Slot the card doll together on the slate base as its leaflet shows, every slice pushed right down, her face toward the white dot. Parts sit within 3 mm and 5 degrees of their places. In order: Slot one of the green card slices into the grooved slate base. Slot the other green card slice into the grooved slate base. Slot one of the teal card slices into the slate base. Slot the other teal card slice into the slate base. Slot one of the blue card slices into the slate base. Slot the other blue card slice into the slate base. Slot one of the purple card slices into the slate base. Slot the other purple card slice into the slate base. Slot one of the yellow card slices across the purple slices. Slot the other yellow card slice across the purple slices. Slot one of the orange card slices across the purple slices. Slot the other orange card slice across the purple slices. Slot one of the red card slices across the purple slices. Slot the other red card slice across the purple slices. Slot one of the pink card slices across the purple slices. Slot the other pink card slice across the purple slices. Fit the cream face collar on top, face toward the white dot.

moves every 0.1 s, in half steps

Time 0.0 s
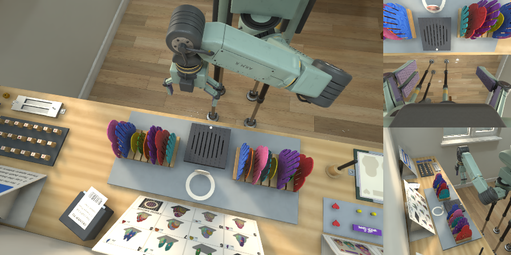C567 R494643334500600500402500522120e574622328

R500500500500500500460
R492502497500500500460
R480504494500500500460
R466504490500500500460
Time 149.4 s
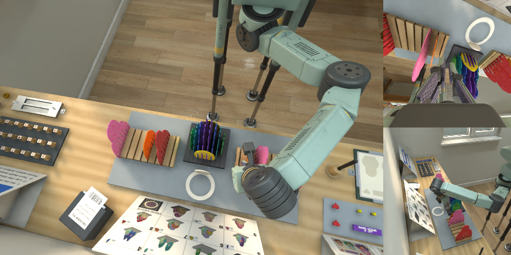C567 R528664284498593537400500492007e588625329

R531518489509534501500e486494496
R531516489509532501500e485488498
R527516491509532501500e483480501
R523512493506526502500e485480502
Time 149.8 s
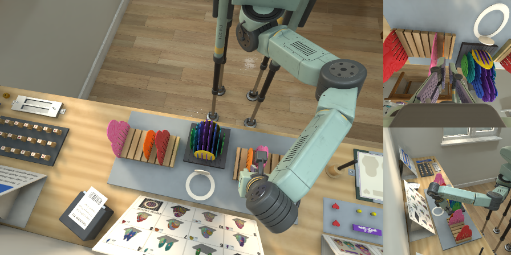C567 R535667282506590543401499515007e585623328

R516508494504518500500e489486502
R509504496e494492501
R503502499500504500500
hold
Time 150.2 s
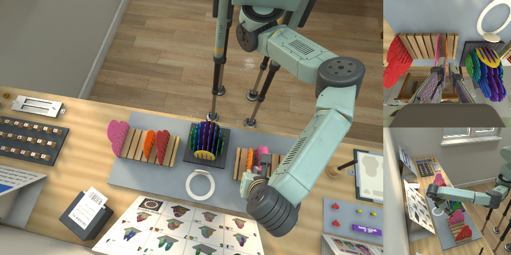C567 R536668282508590543402498521007e584621328

hold
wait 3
R501508503500500500504
R501516506
R504526509
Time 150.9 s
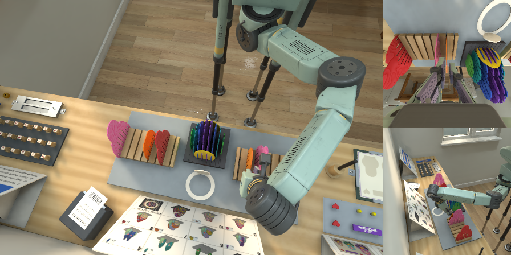C567 R536669282508590543402498521008e584622329

R503530514
R503534514
R501532513
R501532513
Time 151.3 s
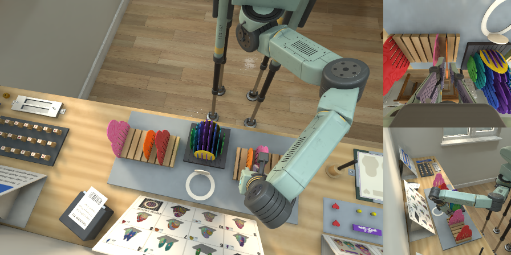C567 R537675285508590543402499521011e588624329

R503530514
R502526511
R502518508
R500510504
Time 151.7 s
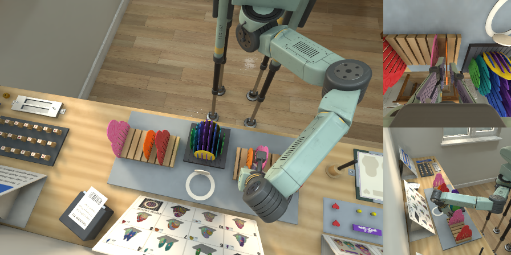C567 R537682287508590543402499521011e591626330

hold
R500500500
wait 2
R500500500500500500489
hold
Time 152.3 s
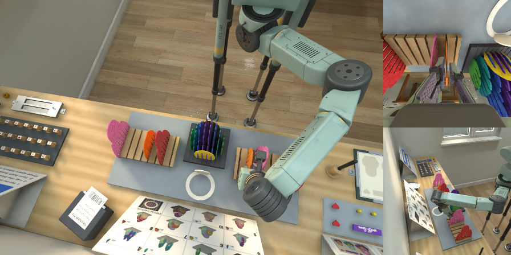C567 R537682287508590543402498521011e591626330

hold
hold
hold
hold
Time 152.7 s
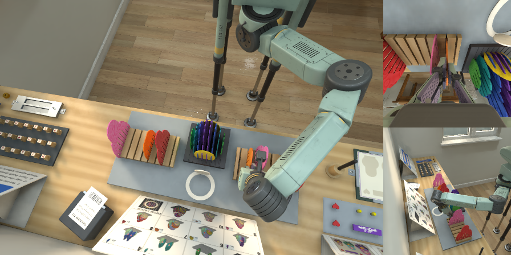C567 R537682287508590543402499521003e591626330

hold
hold
R500486500
R498472499
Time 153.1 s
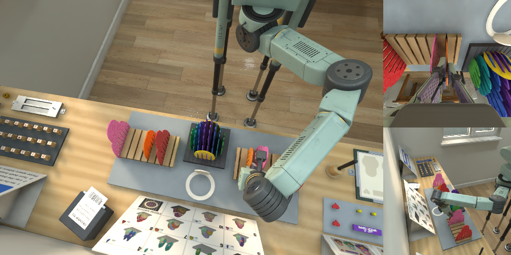C567 R537680287508590543402499521003e591626330

R496456500500498500500
R491450499500494500500e487472506
R482448498500486500500
R476450497500478500500
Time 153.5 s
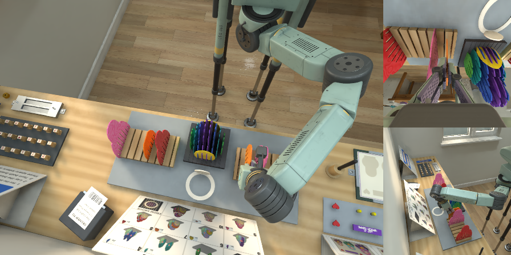C567 R535672287506590543401499516003e588621331

R474450496500472500500
R476450497503472499500
R485456498503470499500
R492466497500466500500
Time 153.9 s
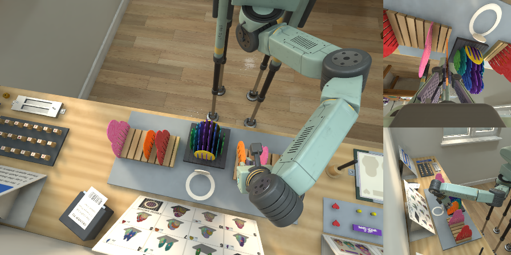C567 R531661286496590544400499493003e586617331

R501470498500464500500
R503468499500464500500
R501464498500464500500
R501466498500466500500
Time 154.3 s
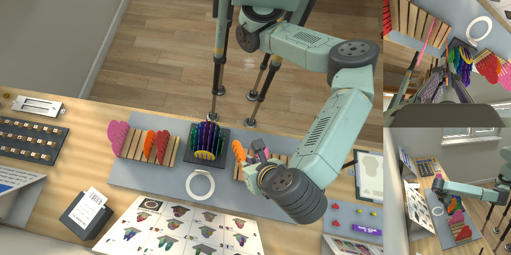C567 R531654286485590542405499468003e589614335

R500466500502466501500e517494513
R502466501502464501500e520496513
R500470500500464500500e523500512
R497474501500464500500e523504512
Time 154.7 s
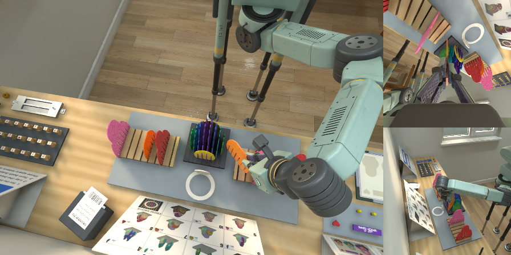C567 R531648286476590538415499448003e592612338

R492478505500466500500e525510509
R491480506502466501500e527512510
R486482510502466501500e527514510
R484486514502464501500e526514512
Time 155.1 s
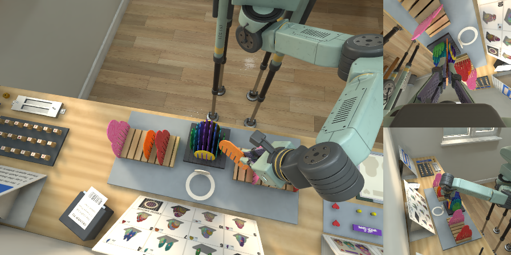C567 R528644288467589530432500426003e598614340

R479490515500464500500e525504516
R478494517500464500500e524502518
R474496519500464500500e525508513
R475500520502466501500e524518511
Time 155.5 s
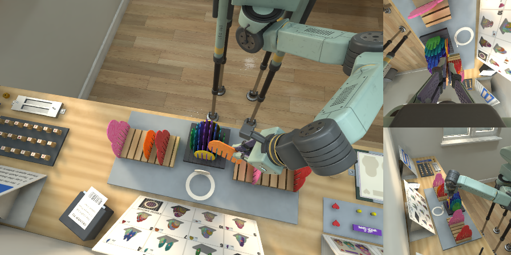C567 R524642291461590522451500413003e603616343

R477498518502466501500e522518510
R477500518502466501500e521518508
R476500523500470500500e518518505
R474504526500474500500e516520501
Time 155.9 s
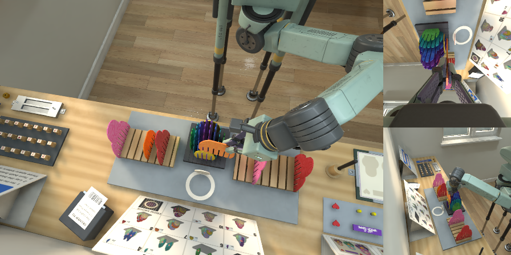C567 R519642295457590513472500404003e607619345

R470506533500484500500e509524494
R466508538e502516494
R470508536
R478506527
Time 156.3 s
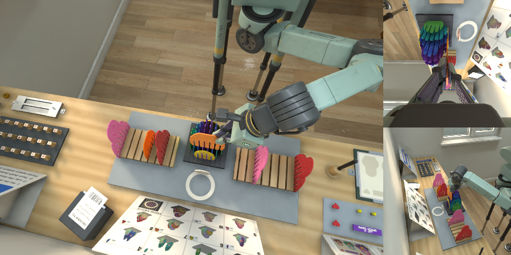C567 R512644302457590509479500402003e608622345

R489502514
hold
hold
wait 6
R502500501
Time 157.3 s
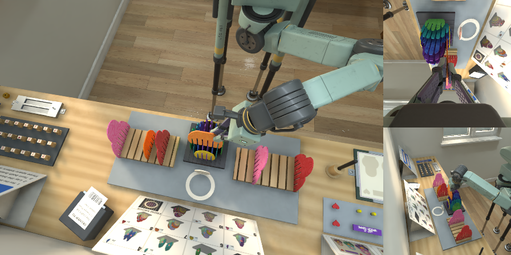C567 R512644304456590510479500402003e608622345

R501502503
R501504506
R500506507499498497500
R501508506
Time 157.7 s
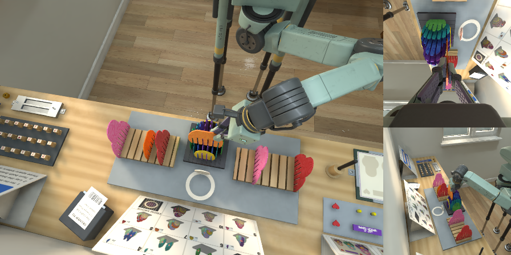C567 R512645305457590509480500402003e609622345

R501508503
R502510501
R500512500
R500512500
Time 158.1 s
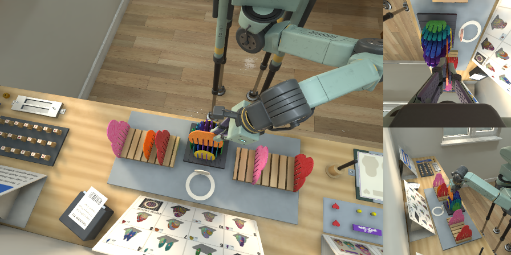C567 R512647305457590509480500402003e609623345

R500512500
R502512501
R500512500
R500512500
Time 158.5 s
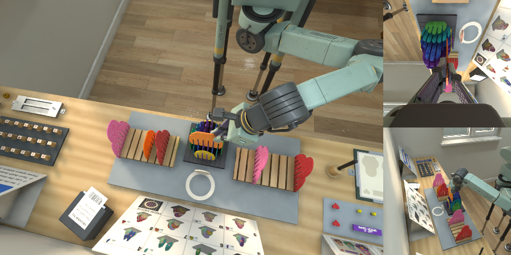C567 R512650305457590509480500402003e610624345

R499512502
R499512502
R500510500
R500510500
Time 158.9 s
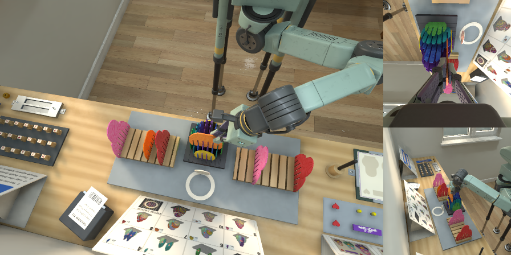C567 R512652305457590509480500402003e610625345

R500510500
R500512500
R500512500
R500512500
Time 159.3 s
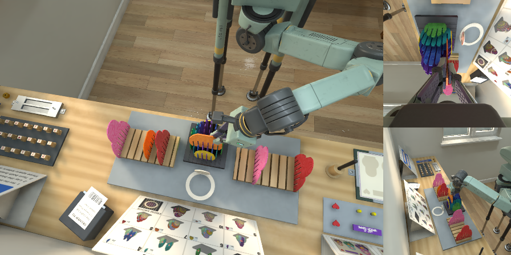C567 R512654305457590509480500402003e611626345

R500512500
R500512500
R500512500
R502512501
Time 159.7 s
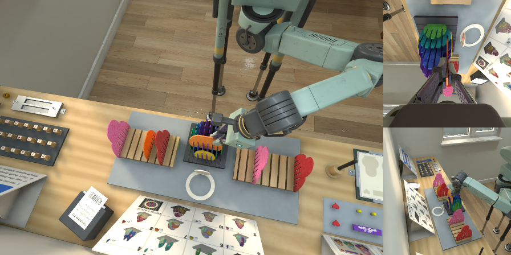C567 R512657305457590509480500402003e611628345

R502512501
R500510500
R500510500
R500512500
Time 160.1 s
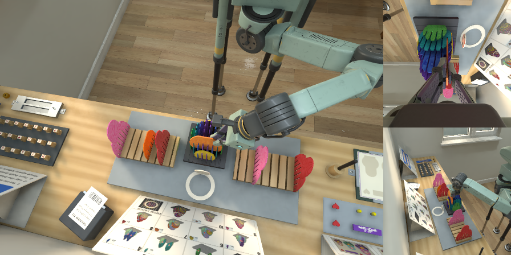C567 R512659305457590509480500402003e612629345

R500512500
R500512500
R500512500
R500512500
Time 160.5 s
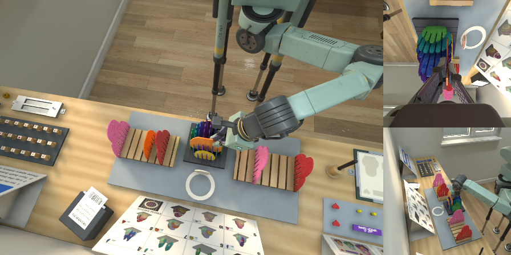C567 R512662305458590509480500402003e612630345

R500512500
R500510500
R500510500
R500510500
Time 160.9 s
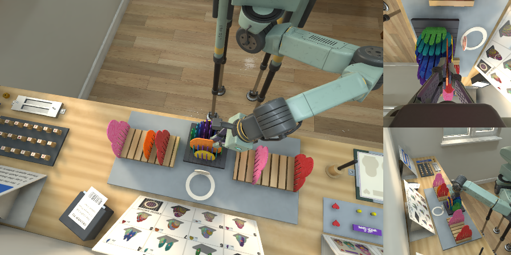C567 R512664305457590509480500402003e613631345

R500508500
R500504500
hold
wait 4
R500500500500500500514
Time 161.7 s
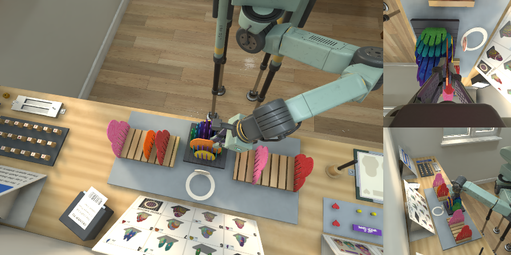C567 R512665305457590509480500402003e613631345

hold
R500500500500500500505
hold
hold
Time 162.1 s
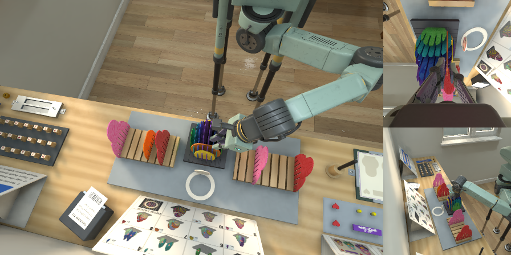C567 R512665305457590509480500402007e613631345

hold
hold
hold
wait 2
R504488493
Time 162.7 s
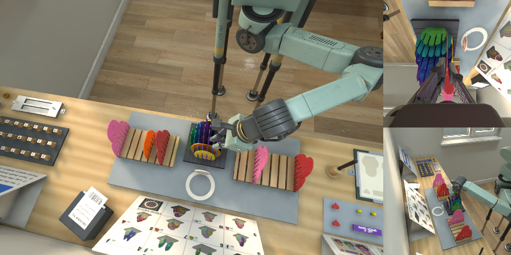C567 R512665305457590509480500402007e613631345

R507474485500502500500
R501462479500506500500
R490460475500514500500
R471470475499524497500
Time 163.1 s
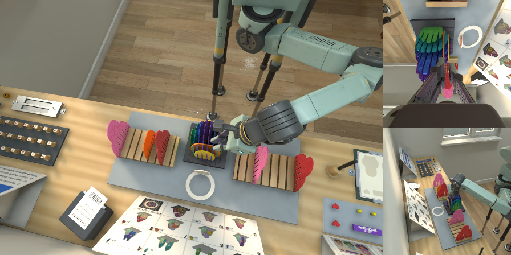C567 R512658302458590511476500403007e610629343

R457482475499532497500
R446492477499536497500
R445494479498538499500
R444496483497536498500
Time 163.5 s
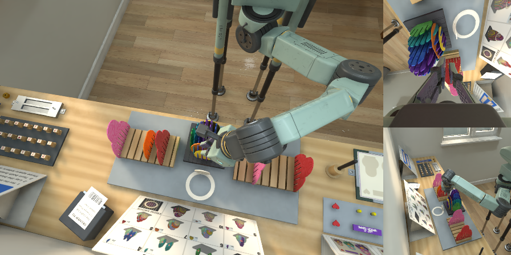C567 R503656297462591520455501410007e595629332

R446500487498536499500
R450502492498536499500
R454504497500538500500
R454504502500538500500
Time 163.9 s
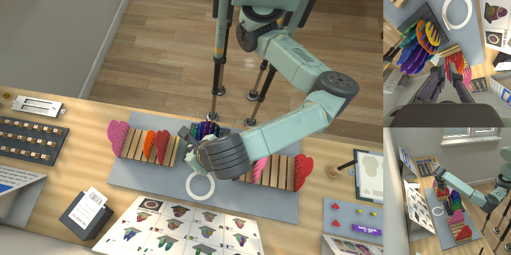C567 R492655295471591529431501428007e581630324

R451506502500538500500
R450508501497538501500
R448508503499538502500
R450506501500536500500e427496489
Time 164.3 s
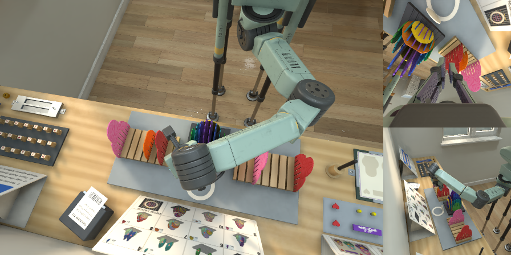C567 R482657295479591536414500449007e566631320

R450506501500536500500e425484495
R450506501498538499500e425478499
R451508502497538501500e421488502
R451506502499538502500e420498503
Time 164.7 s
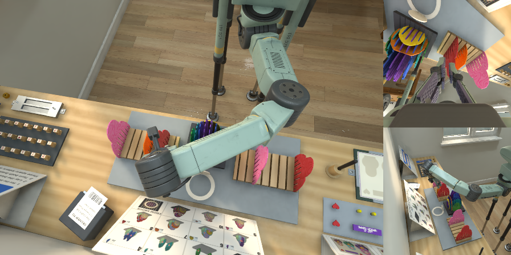C567 R473658295488591540404501470007e550628319

R454510502500538500500e419504505
R456508503500536500500e424494508
R456516505500532500500e429496512
R450524508500528500500e429502514
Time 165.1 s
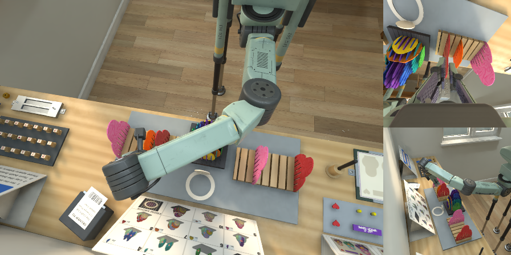C567 R463660296498591542400500496007e534628320

R445534512500524500500e428506516
R445538515502520501500e432510518
R447540516502520501500e432512521
R458532514503516499500e444510517
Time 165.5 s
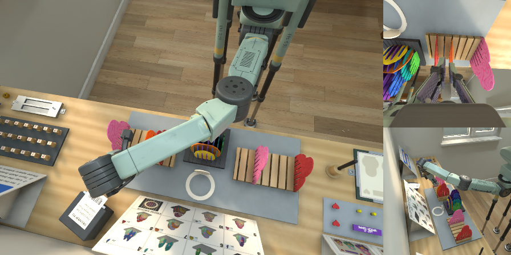C567 R451668299506590543401500515007e519630324

R472522511500512500500e464506512
R485514505e481502507
Re494502501
R498498499500500500500
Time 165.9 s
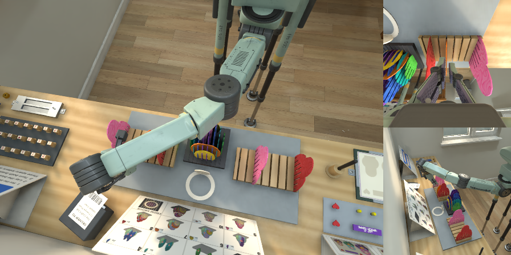C567 R447671300509590543402500521007e514631326

hold
R500500500
hold
hold
hold
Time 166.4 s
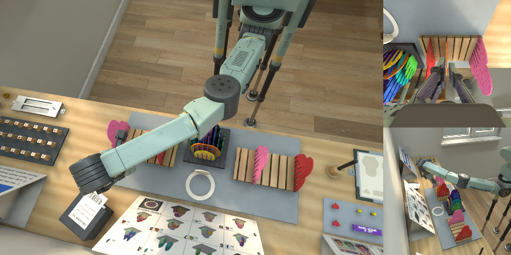C567 R447671300509590543402500521007e513631326

R502506504500500500505
R505514508
R505522510
R506526513
